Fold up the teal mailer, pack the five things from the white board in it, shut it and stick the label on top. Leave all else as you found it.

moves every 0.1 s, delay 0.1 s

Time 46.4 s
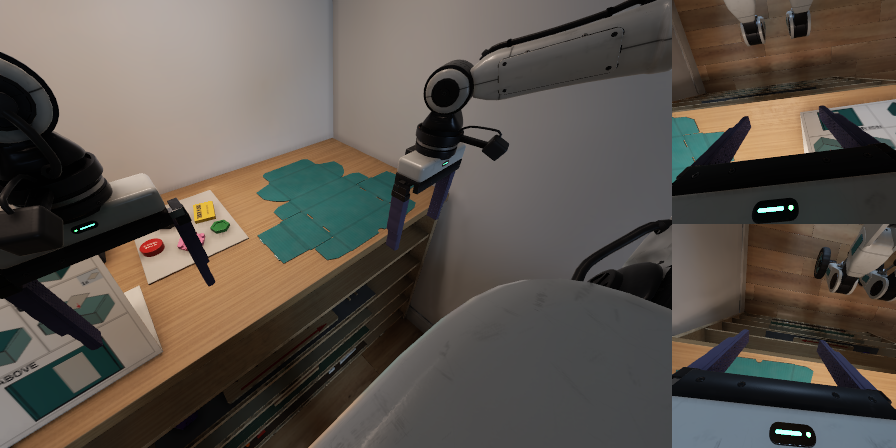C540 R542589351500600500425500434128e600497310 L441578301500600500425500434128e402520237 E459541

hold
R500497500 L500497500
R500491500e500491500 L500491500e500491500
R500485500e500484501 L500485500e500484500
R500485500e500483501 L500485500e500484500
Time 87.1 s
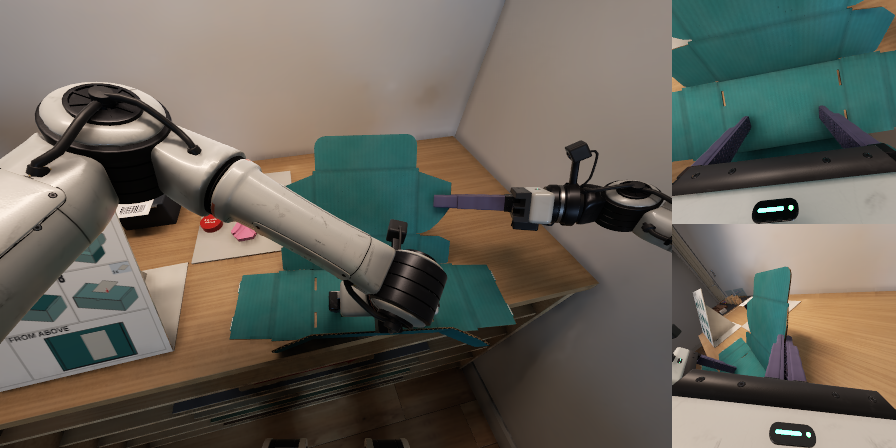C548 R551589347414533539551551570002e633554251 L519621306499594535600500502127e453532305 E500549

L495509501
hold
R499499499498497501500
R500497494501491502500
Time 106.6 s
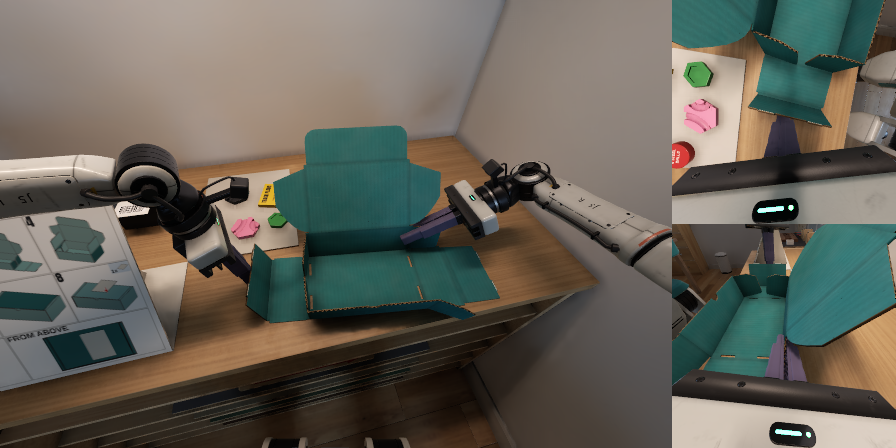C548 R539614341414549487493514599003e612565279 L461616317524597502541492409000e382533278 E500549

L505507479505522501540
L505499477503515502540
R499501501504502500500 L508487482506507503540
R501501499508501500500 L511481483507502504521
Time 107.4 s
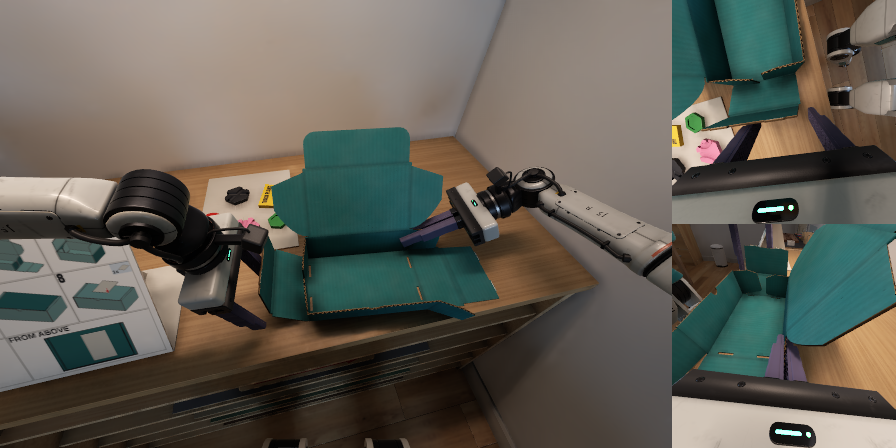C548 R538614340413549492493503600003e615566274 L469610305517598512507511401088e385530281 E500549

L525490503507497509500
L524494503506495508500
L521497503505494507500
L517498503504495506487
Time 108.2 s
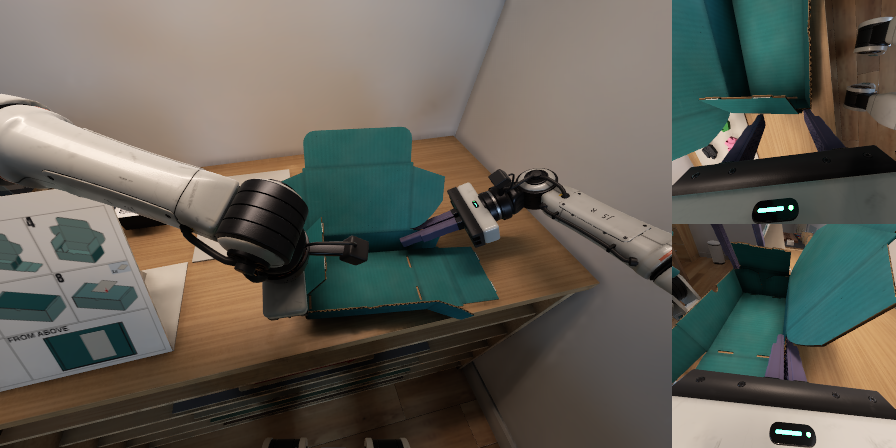C548 R538613340413550494493501600003e616565274 L484605308496596529513529405064e415522300 E500549

hold
L501500504501501499500
L503499503505509499500
L506499502508519500500
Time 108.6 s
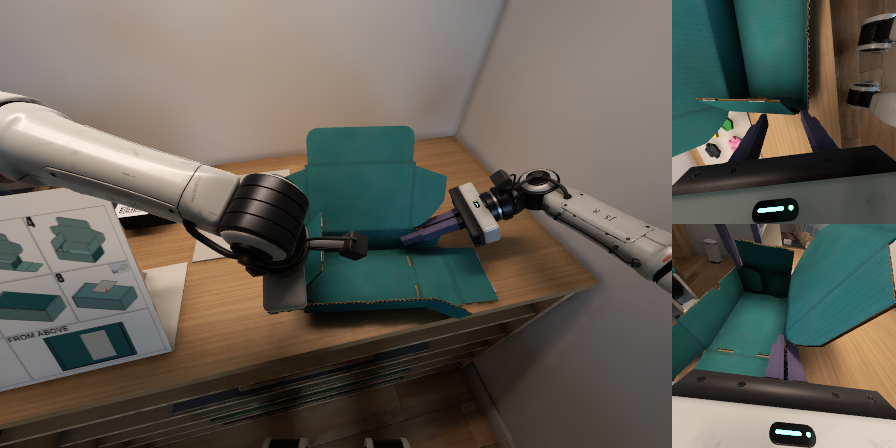C548 R539613341413550495494500600003e616565273 L484605310496595530512530405060e414522299 E500549

L509499500507527499500
L510500499504532499500e481498492
L510502497501532499500e480496490
L509503496499529500500
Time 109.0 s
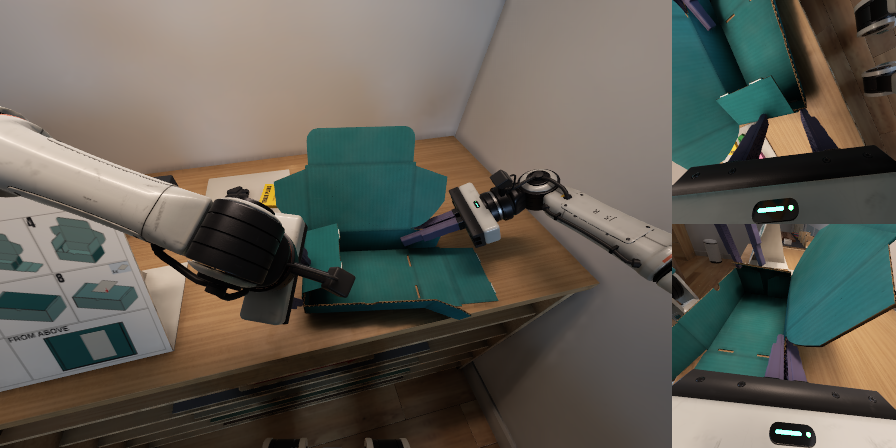C548 R539614341413550495494500600003e616566273 L486604310509592538479539410060e410522297 E500549

L506502497498518500500
R498501499499499500500 L502502499499507500500
hold
hold
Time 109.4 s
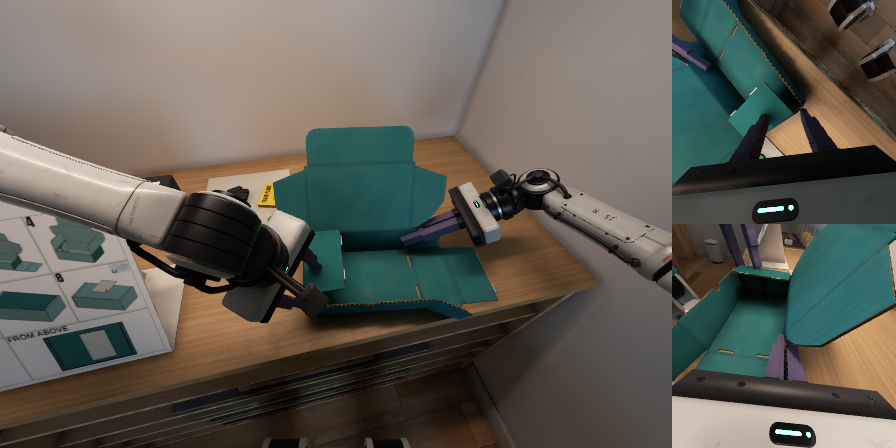C548 R539613341413550494494500600003e616565273 L489604309518593533455538419060e405520295 E500549

L500501499497500501506
L499501497496500502516
L499501495496497502500
L500502494496493502524
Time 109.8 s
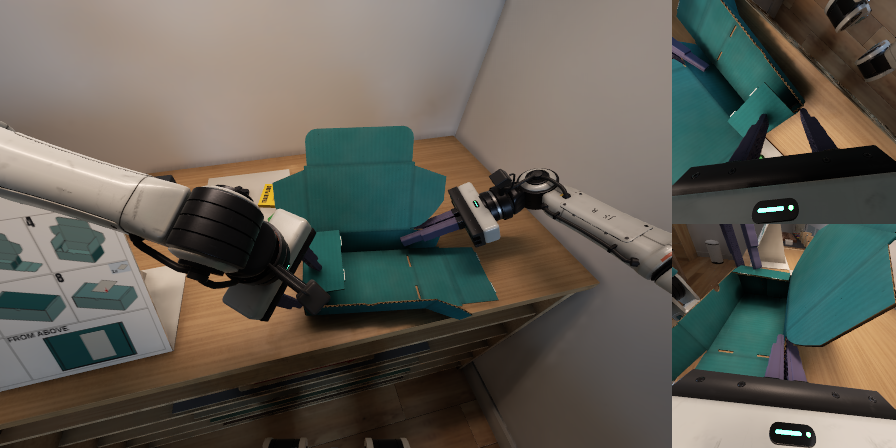C549 R538613340413550494493501600003e616565273 L489604308517594531454535418060e405520295 E500549

L501502495497490501500
L502503495498489501500
L502503496499489501500
L503502499500490500493
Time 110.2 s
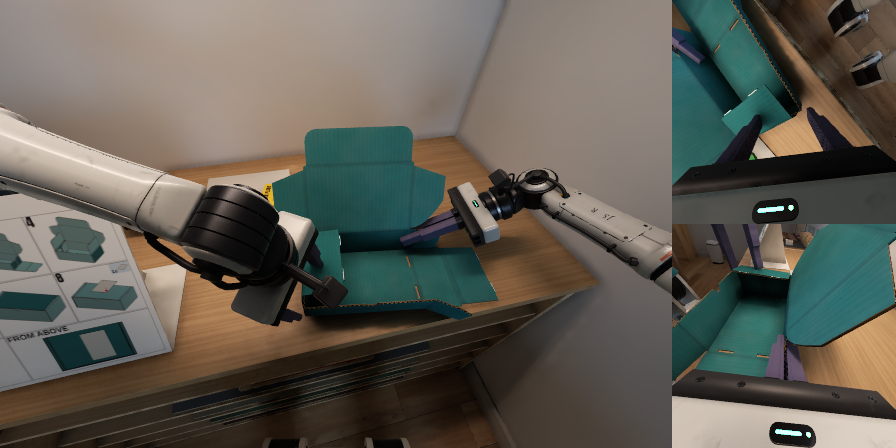C548 R538613340413549494493501600003e616565274 L489604306512595529465531412084e410520297 E500549

L502501502501497499500
L500500505502504499483
L499500507502509499500
L500500507502512499476
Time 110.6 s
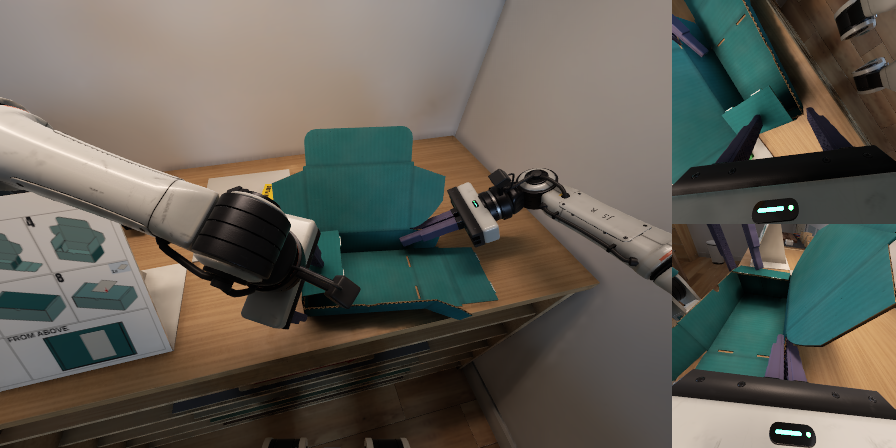C548 R538613340413549494493501600003e616565274 L490605306511594532470534411084e412520298 E500549

L500501505502512499500
L501500504502511499500
L501501502502508500500
L501502501501504500500
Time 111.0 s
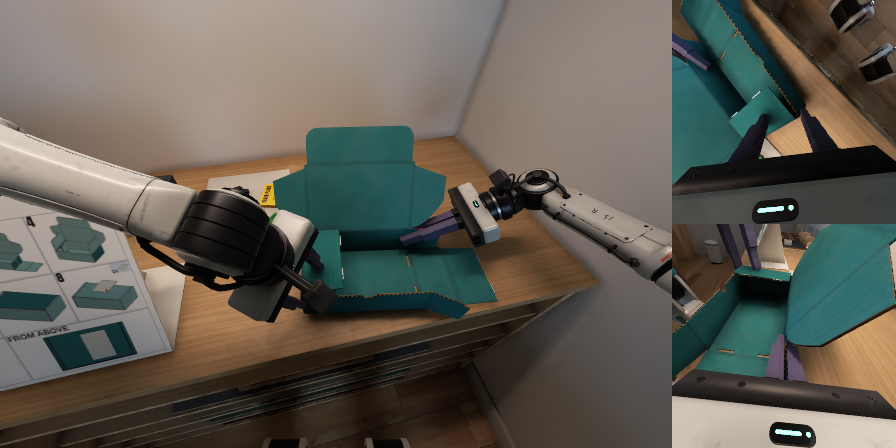C548 R538613341413549495494501600003e616565273 L490604308518593532456537418061e406521296 E500549

hold
hold
hold
L501506501495505504500
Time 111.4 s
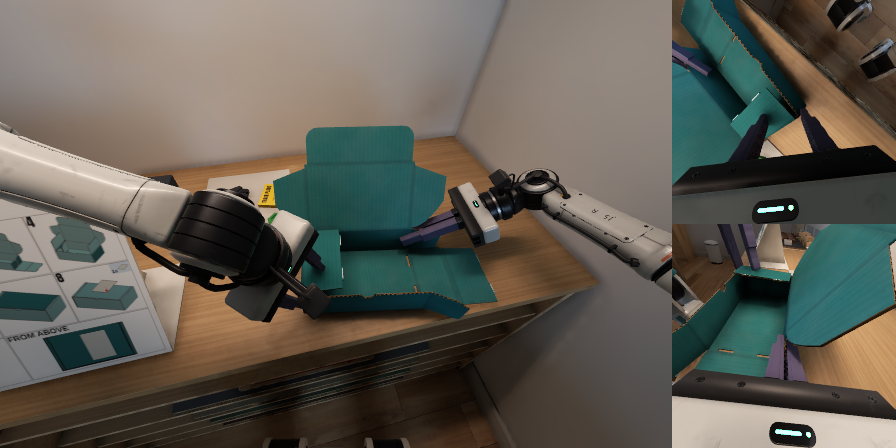C548 R538613341413549495494501600003e616565273 L490604308519593532453537420061e405521295 E500549

L501510501489509508500
L501512501486508509500
L502514500486506510494
L501515499487506510500e526503511
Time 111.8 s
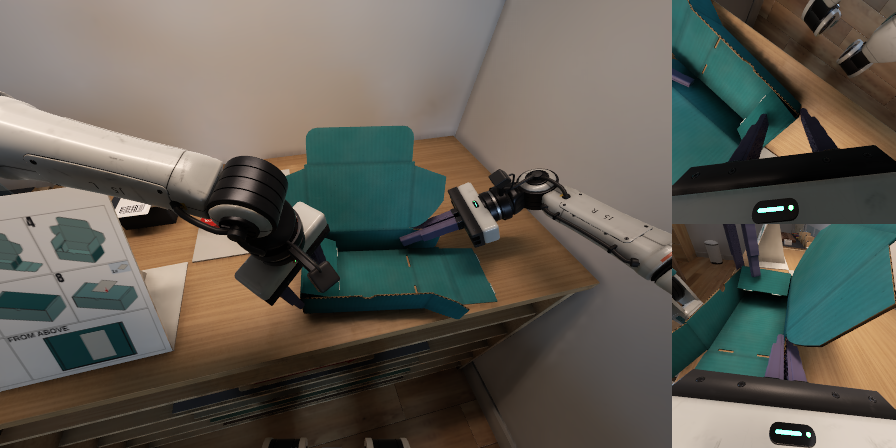C548 R538613341413549495494501600003e616565273 L490607308511598515442518421060e409520297 E500549

L500514498488507510487
L499512498493511506500
L499511498498516501488
L496510498500524500500
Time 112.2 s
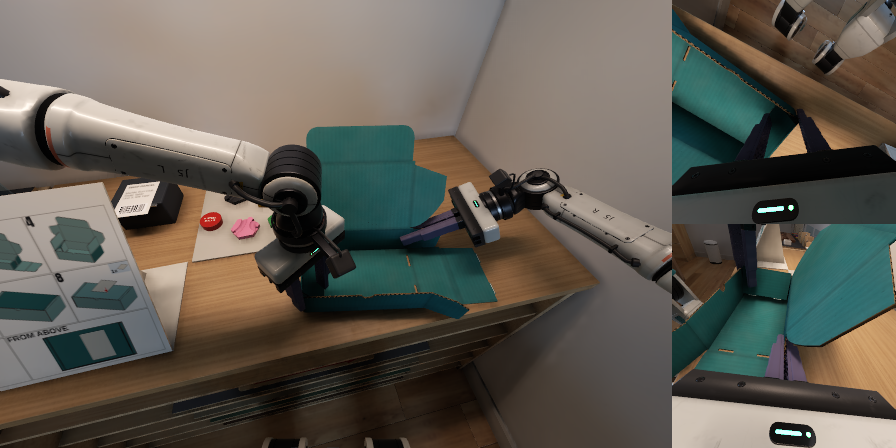C548 R538613341413549495495501600003e616565273 L490612307500600499429499429042e419522301 E500549

L497510500502530500490
L496508503505529502500
L496508510510527504490
L497507514515529504500e507492501
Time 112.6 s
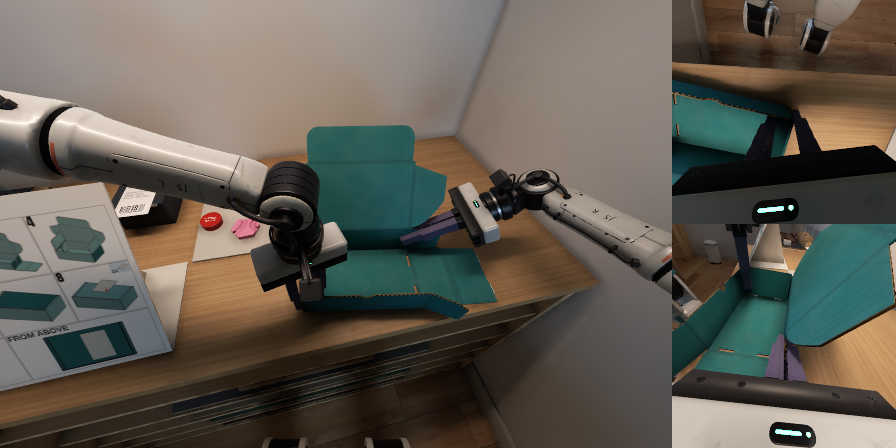C548 R538613341413549495495501600003e616565273 L489616307498600504407500464030e418524301 E500549

L498506517519529503490
L498504514518519502490
L497503510515507501490
L498502506509501501500
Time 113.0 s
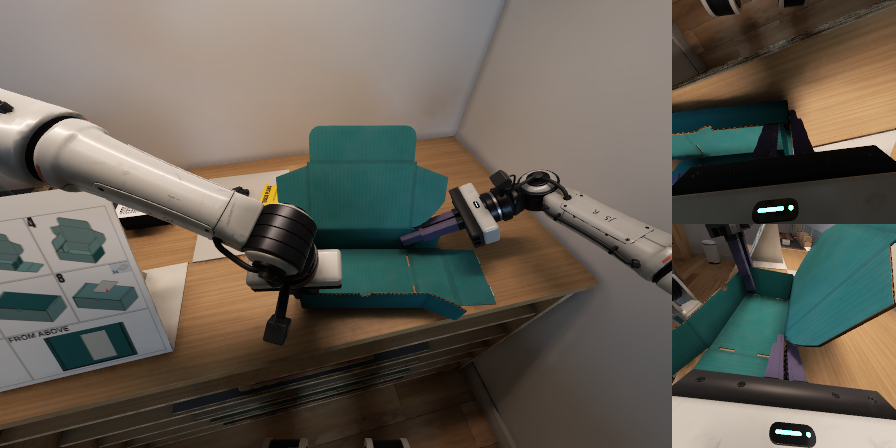C548 R539614341413549496495500600003e616566273 L487618311500596528400500497019e420521301 E500549

L499502503
hold
L499502502502499500493
hold
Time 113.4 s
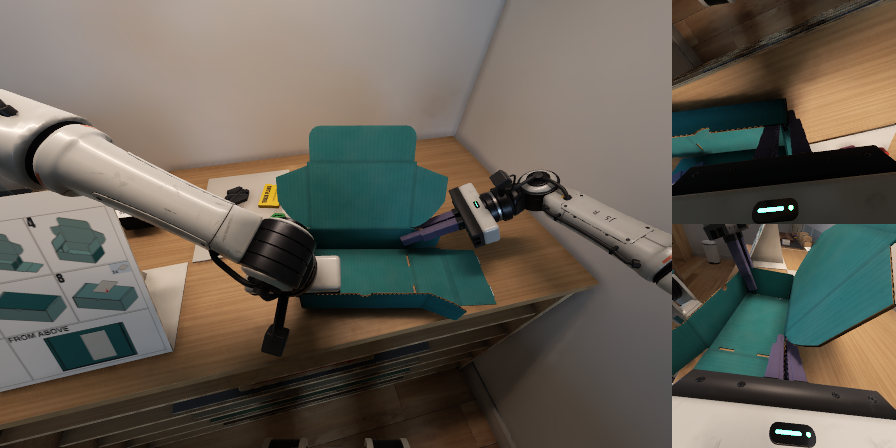C548 R539614341413549496496500600003e616566273 L487618312499594533400500498016e421521301 E500549

hold
hold
hold
hold
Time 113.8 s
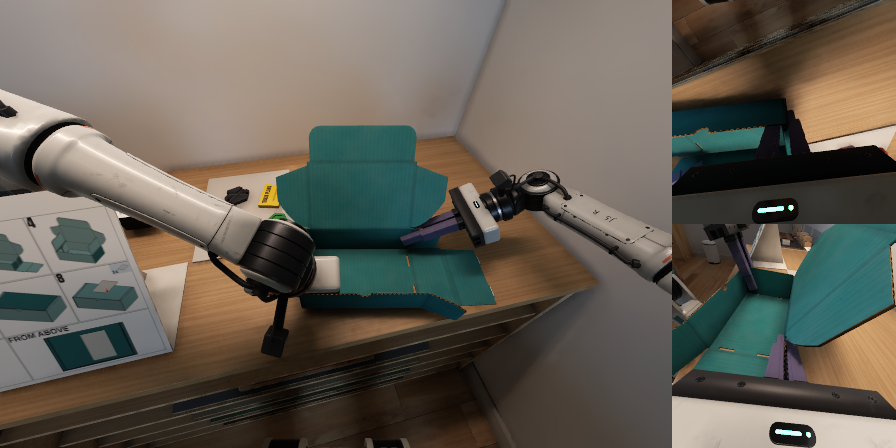C548 R539614341413549496495500600003e616566273 L487618312500594533400500497015e421521301 E500549

hold
hold
hold
hold
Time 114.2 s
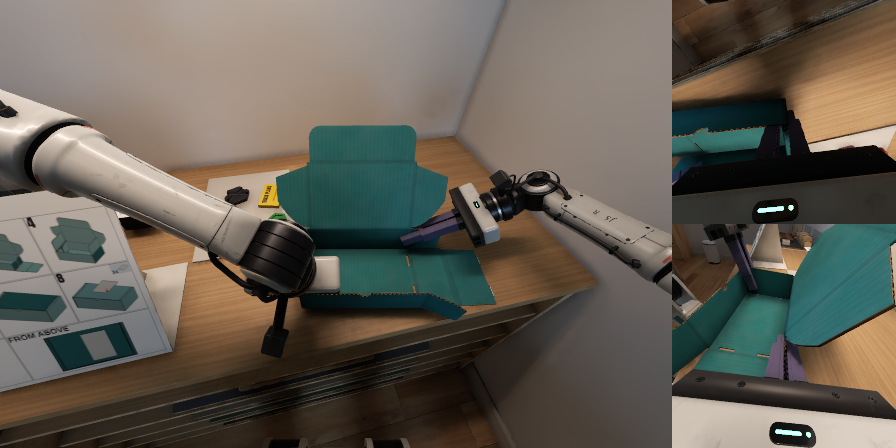C548 R539614341413549496495500600003e616566273 L487618312499594534400500497014e421521301 E500549

hold
R500500500500500500500
hold
hold
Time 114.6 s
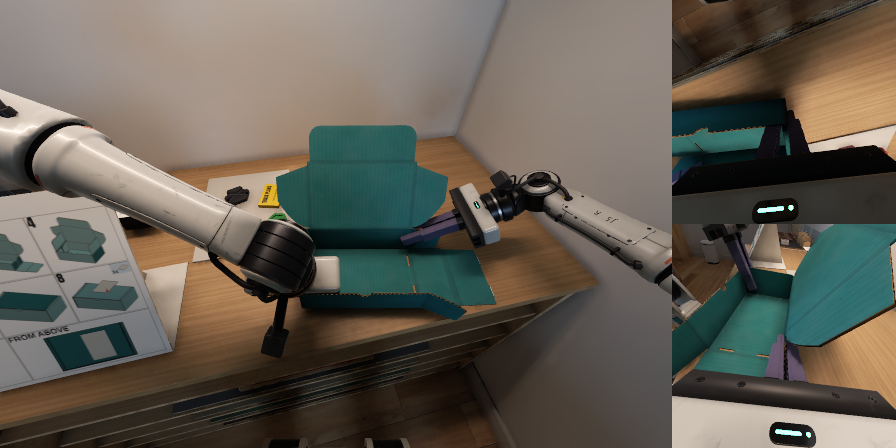C548 R539614341413549497497500600003e617566273 L487618312499594534400500497014e421521301 E500549

hold
hold
R499500499500498500525 L501501501500500500490
R498501497499497500500
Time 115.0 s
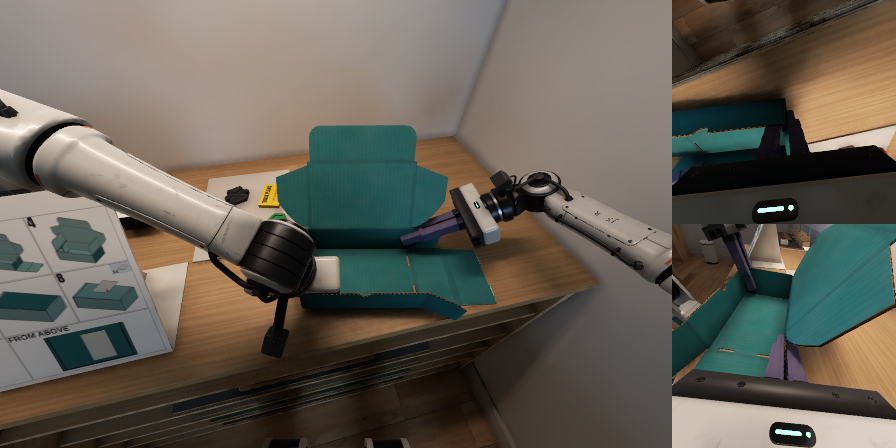C548 R539614341413549497497500600003e617566272 L487618312499594534400500497014e421521301 E500549

R498501496499496500500
L501501502501499500494
hold
hold
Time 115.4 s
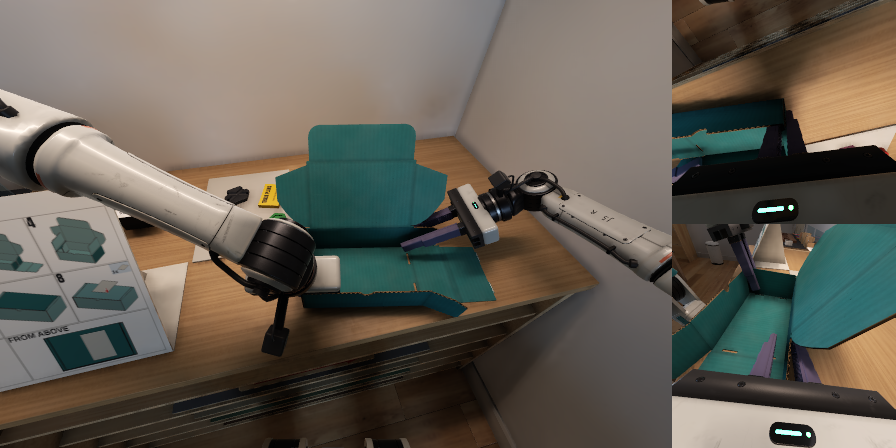C548 R538614340413549494494501600028e616566273 L487618312499594533400500497009e421521301 E500549

L500501501501500500500
hold
R513494501
R535481503
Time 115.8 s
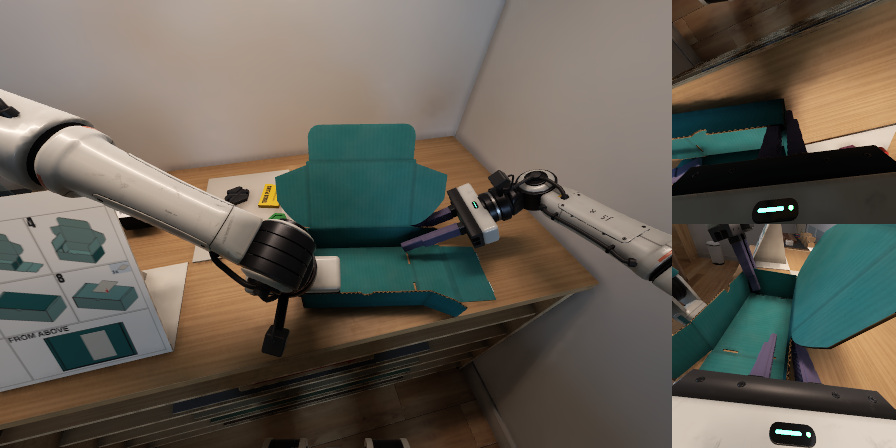C548 R539614340413549493493501600028e616566274 L487618312499594534400500498009e421521301 E500549

R549471503500501499472
R549468501499501499500
R536473497493506499500
R517482495486513498500
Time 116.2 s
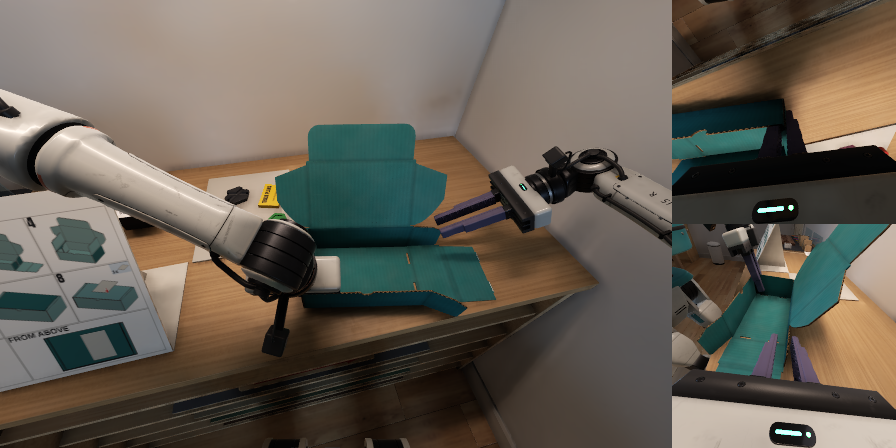C548 R558601341414550495496503600014e621560271 L487618312499594534400500498009e421521301 E500549

R504488493481518496500
R499490492479520496500
R498490491480520496500
R497490490480520496500
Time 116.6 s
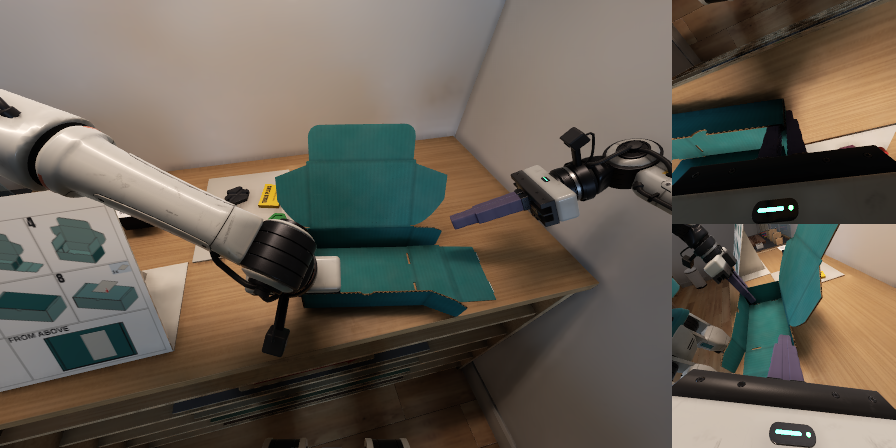C548 R560596338416555504523530592000e628554262 L487618312499594534400500498009e421521301 E500549

R496490490479520496500
R496492491479520496500
R494493492480520496500
R490494492480519496500
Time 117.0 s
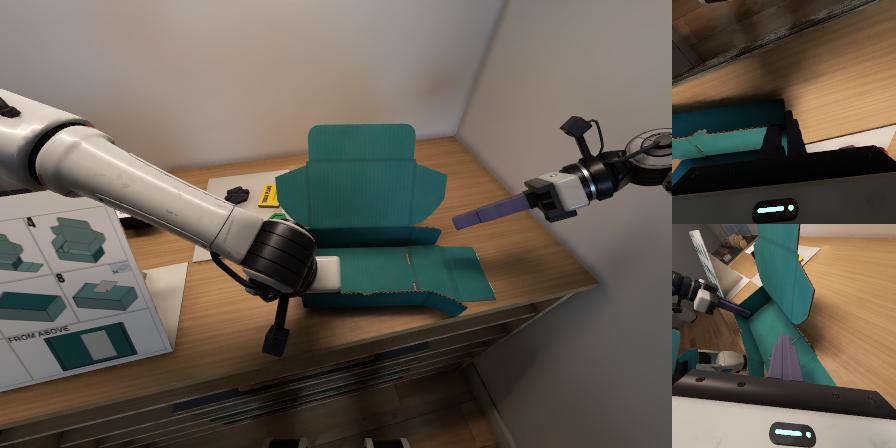C548 R559592333422562510551552568000e633548255 L487618312499594534400500498009e421521301 E500549

R483495493479519496500
R476497496479520496500
R470499497480520496500
R467501499480520496500e490495523
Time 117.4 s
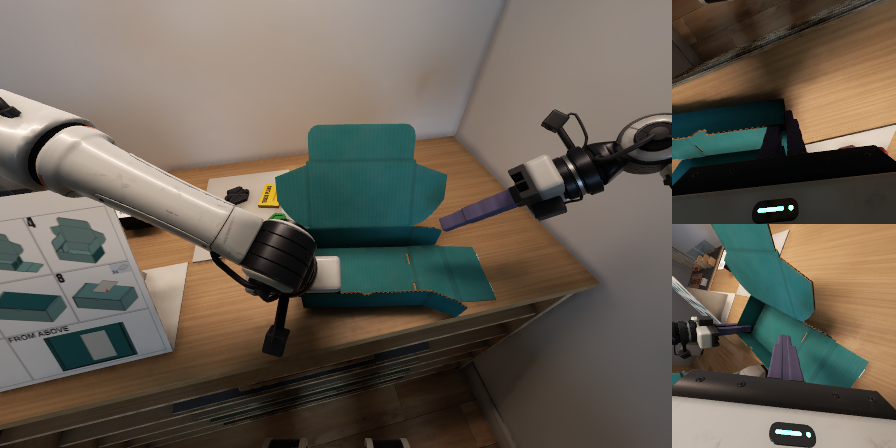C548 R550590331430570512570564531000e633545256 L487618312499594534400500498009e421521301 E500549

R466502500479520496500
R466501499479521496500
R466501498480521496500
R466502499480520496500
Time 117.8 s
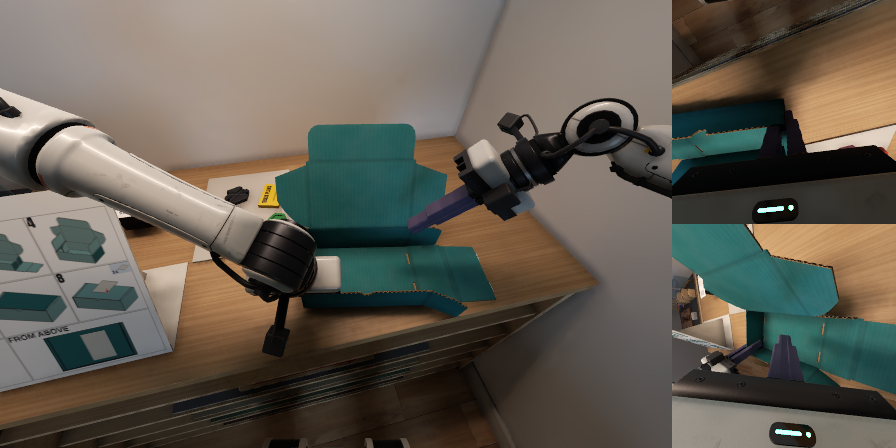C549 R535591330438578509577563489000e628543267 L487618312499594534400500497009e421521301 E500549

R466502499479520496500
R466502499479520495500
R462503499482518496500
R456505501487514497500
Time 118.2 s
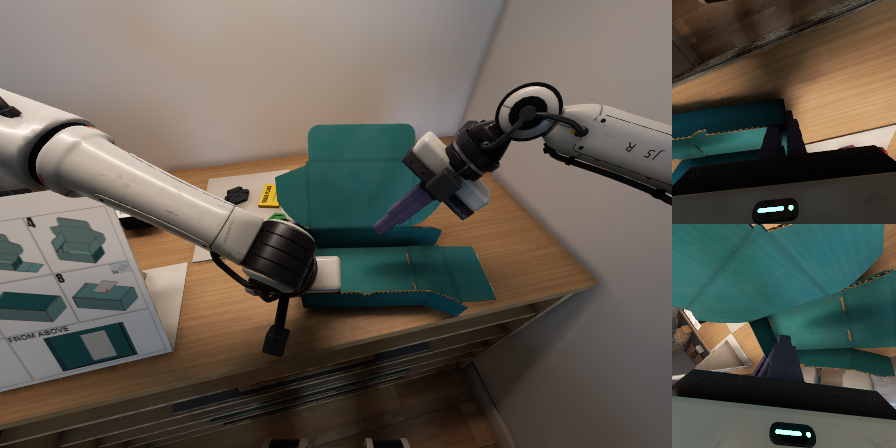C548 R520591330445584501572548449000e617541281 L487618312499594534400500497009e421521301 E500549

R449508503492509498500e463496529
R443510504
R447516504
R457522503
